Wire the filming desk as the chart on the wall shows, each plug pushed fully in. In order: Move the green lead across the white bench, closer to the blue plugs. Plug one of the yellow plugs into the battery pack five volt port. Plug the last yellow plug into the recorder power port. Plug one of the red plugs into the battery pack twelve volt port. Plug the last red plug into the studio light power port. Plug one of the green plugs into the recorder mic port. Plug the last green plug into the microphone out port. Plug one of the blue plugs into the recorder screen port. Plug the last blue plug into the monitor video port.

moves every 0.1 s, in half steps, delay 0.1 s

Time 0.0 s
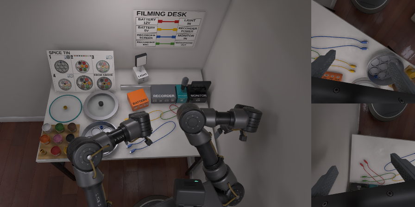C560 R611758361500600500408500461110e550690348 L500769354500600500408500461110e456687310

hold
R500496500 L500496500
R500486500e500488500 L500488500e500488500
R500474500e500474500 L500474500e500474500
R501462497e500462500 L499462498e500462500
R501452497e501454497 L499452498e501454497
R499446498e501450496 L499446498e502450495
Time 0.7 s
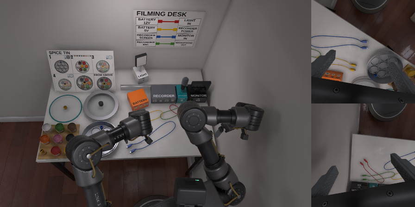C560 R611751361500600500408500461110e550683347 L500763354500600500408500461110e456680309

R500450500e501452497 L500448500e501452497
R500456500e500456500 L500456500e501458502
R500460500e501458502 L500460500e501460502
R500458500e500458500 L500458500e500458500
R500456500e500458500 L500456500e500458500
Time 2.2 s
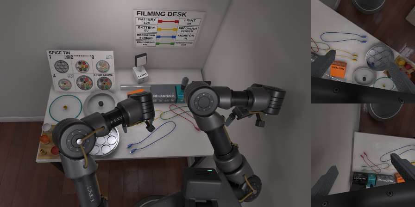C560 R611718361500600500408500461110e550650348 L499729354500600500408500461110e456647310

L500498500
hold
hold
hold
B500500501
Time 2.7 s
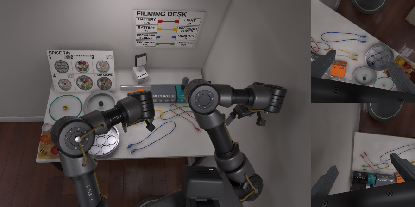C560 R611717362500600500408500461110e550650348 L500729354500600500408500461110e456647310

B500500507
B500500519
B500500532
L495500498 B500500544
R493498498 B500500555
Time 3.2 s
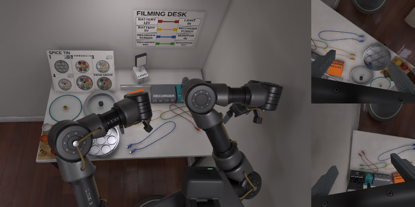C560 R606717365500600500410500457110e545650348 L495729352500600500410500457110e453647305

R493498498 B500500565
B500500571
L497500499 B500500577
B500500579
B500500579
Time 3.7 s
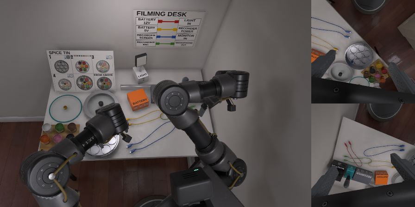C560 R576717375500600500423500437110e522650345 L472729337500600500423500437110e442647282

L501498497 B500500577
B500500576
B500500569
B500500561
B500500550
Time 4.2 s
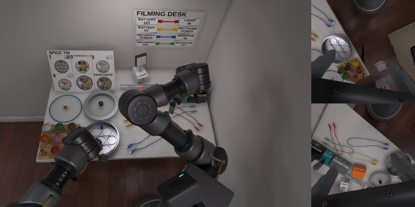C560 R538717378500600500445500417110e494650332 L449729311500600500444500417110e438647248

L503500503 B500500540
B500500527
R505500502 B500500514
L504498505 B502500504
B508500500
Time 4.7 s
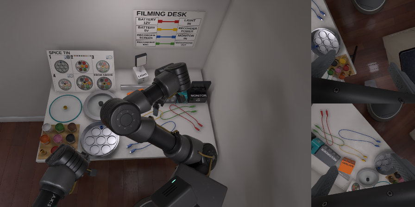C560 R525717377500600500454500411110e486650328 L443729300500600500454500411110e438647238

B516500499
R495502504 L494502502 B525500499
B533500500
B541500500
B548500500
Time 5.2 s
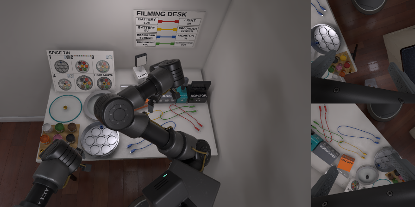C560 R517717381500600500454500411110e478650332 L436728305500600500454500411110e430647243

B554500500
B559500500
B564500500
B568500500
B570500501
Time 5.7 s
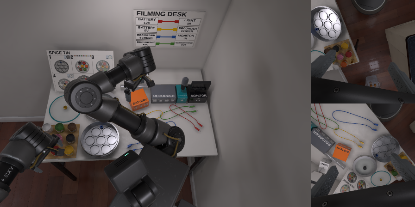C560 R492717394500600500454500411110e453650345 L411728318500600500454500411110e405647256

B572500501
B573500500
R500500500 B571500500
B571500500
B567500500
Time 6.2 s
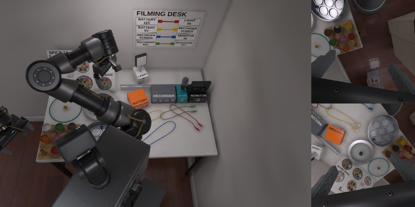C560 R458717412500600500454500411110e420650363 L377729336500600500454500411110e371647273

B564500500
B559500501
B554500501
B548500500
B542500500
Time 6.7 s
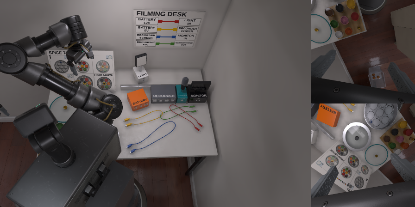C560 R426717428500600500454500411110e386650380 L345729352500600500454500411110e338647290

B534500500
B526500500
B518500500
B509500500
B503500497
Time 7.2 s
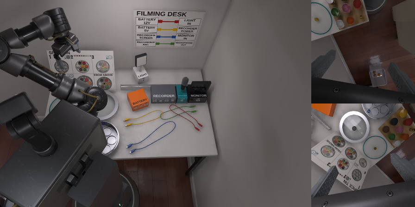C560 R413717435500600500454500411110e376650385 L332729358500600500454500411110e328647296

B500500490
B499500479
R503500501 B499500467
L500502506 B500500457
R502502506 B500500448
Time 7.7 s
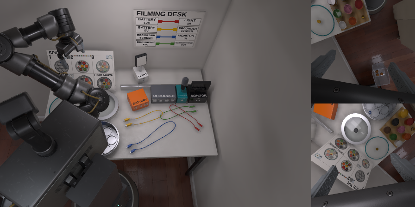C560 R423717435500600500448500415110e382650390 L336729365500600500448500415110e327647305

B500500439
R504500501 L504498501 B500500433
B500500427
L504498499 B500500421
B500500418
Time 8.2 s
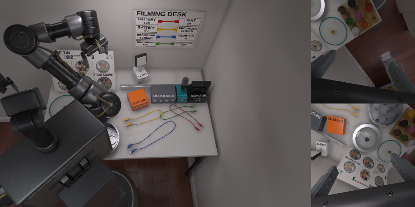C560 R453717435500600500430500429110e404650401 L353729387500600500429500429110e330647332

R502500499 B500500416
B500500416
B500500418
B500500421
B500500425
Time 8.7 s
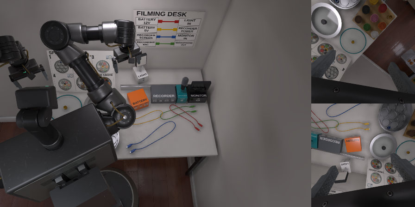C560 R491717424500600500412500453110e433650406 L380729408500600500412500453110e342647362

B500500430
B500500436
R498500501 B500500445
B500500454
L496500499 B500500464
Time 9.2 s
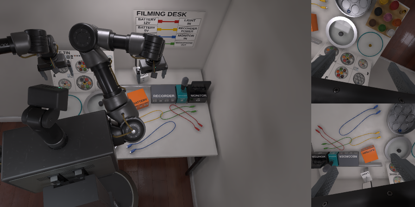C560 R516717408500600500403500475110e455650404 L405729418500600500403500475110e356647382

R496498499 B500500474
B500500485
R494498502 L495500498
hold
hold
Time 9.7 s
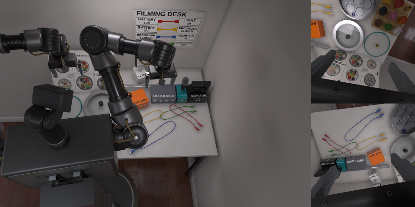C560 R522717403500600500402500481110e460650403 L412729420500600500402500482110e359647385

hold
hold
hold
hold
R500502500
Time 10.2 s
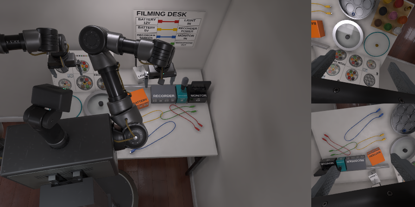C560 R522717403500600500402500481110e459650403 L412729420500600500402500481110e359647385

R500504500499500498500
R504508501497502497500
R508512499497502497500
R511516500496502495500
R513520500494502494500e497530522
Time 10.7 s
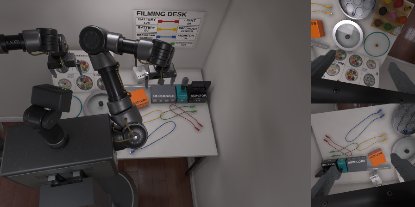C560 R523719403502600498402502482110e459653405 L411729420500600500402500481110e359647385

R515522499493502492500e499536526
R516526498493502492500e499540528
R518530498492502490500e497544529
R522532496490502489500e498550530
R525534493489502487500e499558532
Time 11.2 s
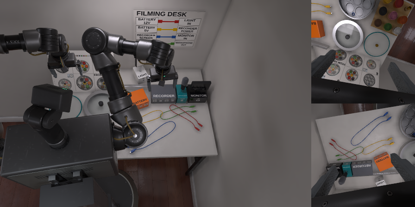C560 R527725403508599492402507484110e459661411 L412729420500600500402500481110e359647385

R529538492486502486500e499564532
R530540489486502484500e498570530
R533542486485500482500e498578530
R536540483485500482500e500582530
R538540482483500481500e499588526
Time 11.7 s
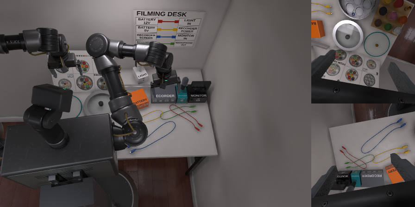C560 R534735401521596480403518484110e458678419 L412729420500600500402500481110e359647385

R543540477482498479500e502596523
R544538474481496477500e500602517
R545538471479496478500e503606514
R546536469477494476500e505614507
R549532466476492474500e506616500
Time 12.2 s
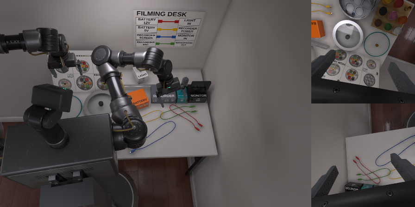C560 R547746394541584464409534476110e460709425 L412729420500600500402500481110e359647385

R551528465476490474500e507620491
R552524462474488473500e513626483
R551518463472486474500e512626473
R552514461470484475500e513624464
R551512463468482475500e516622454
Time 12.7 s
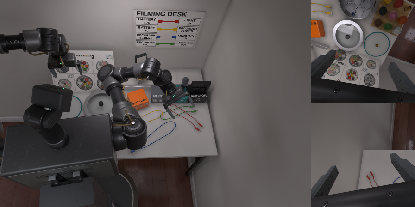C560 R559753386560564452420545460110e462735421 L412729420500600500402500481110e359647385

R549508464468482475500e518624443
R546504467466480476500e518620432
R546498469464476477500e521616422
R544496474463476479500e524610413
R541496477461474480500e527604403
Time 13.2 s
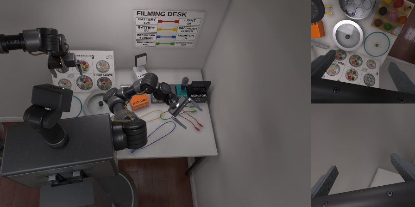C560 R573754376582530451442543431110e468772401 L412729420500600500402500481110e359647385

R538496480460474482500e527596395
R533496484459472485500e528588388
R530496489457472486500e530578381
R527498493457472486500e530570375
R523502494456472488500e533558370
